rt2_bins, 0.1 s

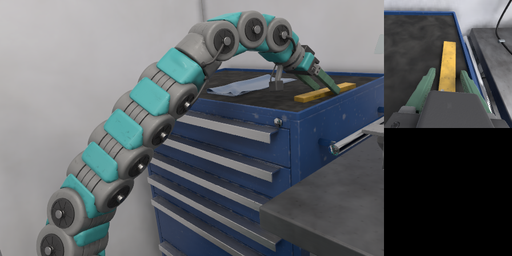R 727 -151 977, 75 -14 -64, -18 -98 0, 52. Camera -46 -596 1170, 58 76 -30, 77 -63 -11

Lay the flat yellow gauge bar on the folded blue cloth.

0 128 128 128 128 128 128 216
